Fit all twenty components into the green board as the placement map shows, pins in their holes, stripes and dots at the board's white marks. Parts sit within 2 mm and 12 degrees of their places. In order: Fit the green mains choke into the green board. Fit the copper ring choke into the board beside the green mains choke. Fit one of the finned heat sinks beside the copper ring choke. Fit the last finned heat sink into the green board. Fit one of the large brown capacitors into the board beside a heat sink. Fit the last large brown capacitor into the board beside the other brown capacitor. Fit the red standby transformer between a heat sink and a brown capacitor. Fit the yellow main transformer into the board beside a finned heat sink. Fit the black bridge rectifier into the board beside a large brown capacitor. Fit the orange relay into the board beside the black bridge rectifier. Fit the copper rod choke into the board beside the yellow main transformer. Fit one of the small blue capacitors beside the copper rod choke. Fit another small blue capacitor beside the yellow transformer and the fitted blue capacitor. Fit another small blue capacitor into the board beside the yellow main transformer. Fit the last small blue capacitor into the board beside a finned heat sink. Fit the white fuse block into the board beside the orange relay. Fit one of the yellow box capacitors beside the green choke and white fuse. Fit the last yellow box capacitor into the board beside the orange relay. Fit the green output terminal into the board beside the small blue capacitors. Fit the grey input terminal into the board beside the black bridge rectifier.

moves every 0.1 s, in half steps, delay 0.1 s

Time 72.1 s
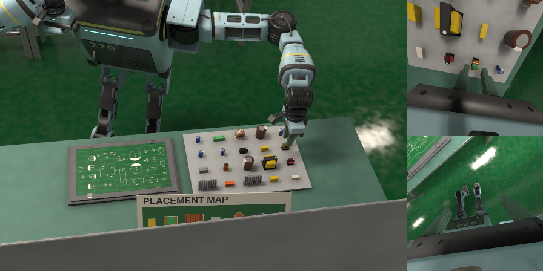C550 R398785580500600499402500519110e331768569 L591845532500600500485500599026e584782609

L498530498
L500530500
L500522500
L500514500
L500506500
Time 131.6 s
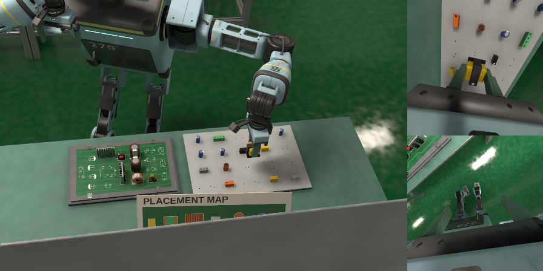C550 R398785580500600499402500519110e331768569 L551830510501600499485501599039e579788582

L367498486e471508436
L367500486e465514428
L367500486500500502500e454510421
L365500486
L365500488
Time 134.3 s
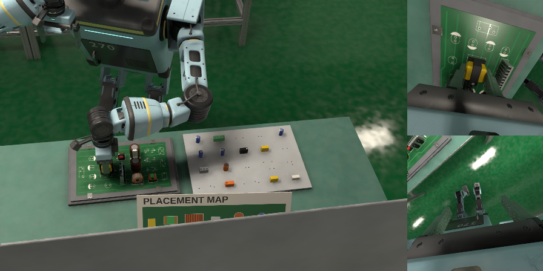C550 R398785580500600499402500519110e331768569 L439846500500600498485502599039e511799530

L500508500
L500508500
hold
hold
L500502500500500500514
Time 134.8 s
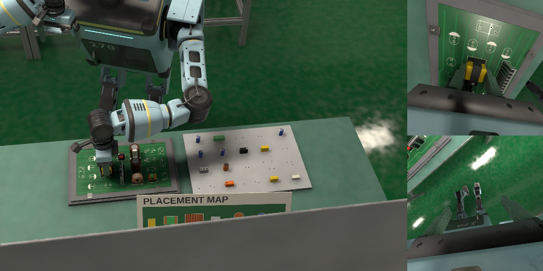C550 R398785580500600499402500519110e331768569 L439847500500600498485502599039e511800530

L500502500500500500508
hold
hold
L500490500
L500472500
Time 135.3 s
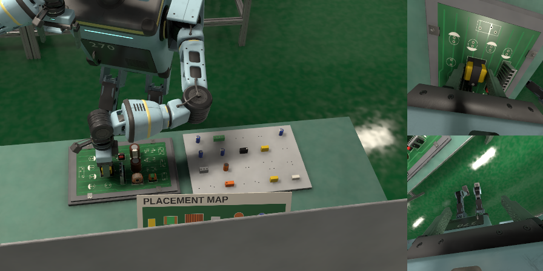C550 R398785580500600499402500519110e331768569 L439847500500600498485502599047e511800530

L502456500
L506446502
L525454506
L549474510
L578494518
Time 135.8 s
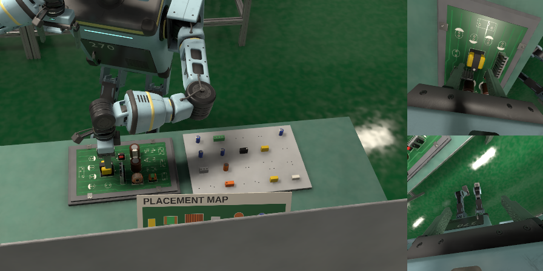C550 R398785580500600499402500519110e331768569 L444836501500600498485502599047e516795530

L604500522
L620500527
L622500529
L622498529
L622498529e603490565
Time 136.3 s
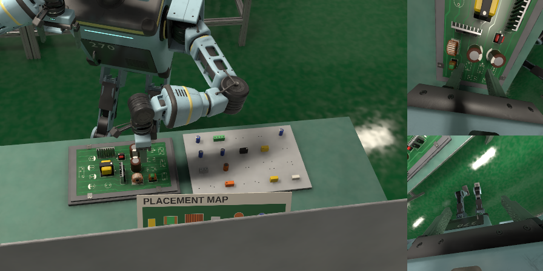C550 R398785580500600499402500519110e331768569 L475836508500600498485502599047e545796541

L622500529e602484575
L626500529
L627500531
L624498529
L626498529
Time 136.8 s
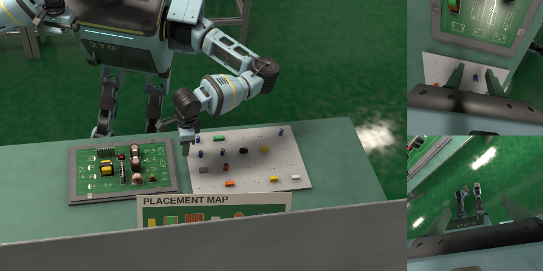C550 R398785580500600499402500519110e331768569 L509836516500600498485502599047e570792564

L626498529
L625502531
L625504531
L614516528
L600536523
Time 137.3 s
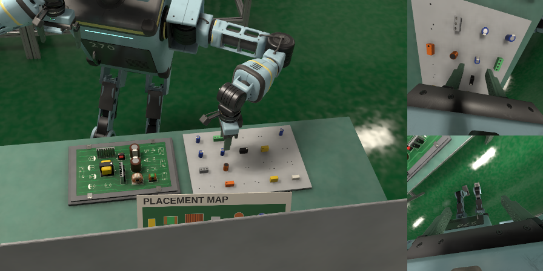C550 R398785580500600499402500519110e331768569 L542838524500600499485501599047e582787591

L575546517
L547540511
L523524506
L508510501500500498500
hold
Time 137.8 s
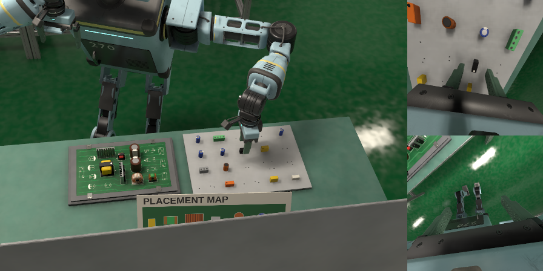C550 R398785580500600499402500519110e331768569 L554846526500600499485501599047e584785598

hold
hold
L500510500500500500477
L500522502
L500528502
L500528500
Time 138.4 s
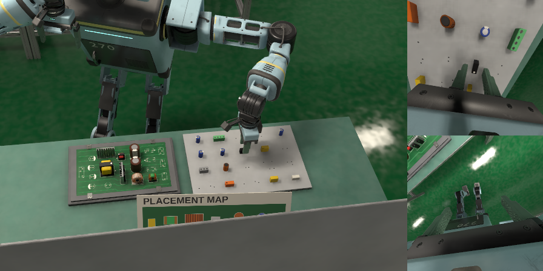C550 R398785580500600499402500519110e331768569 L554849526500600499485501599024e583785598

L500520500500498500500
L500512500
L500506500
hold
hold
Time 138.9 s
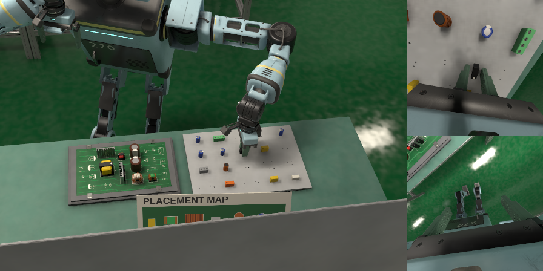C550 R398785580500600499402500519110e331768569 L553853526500600499484501599024e583785597

L500500500500500500476
hold
hold
hold
L500496500
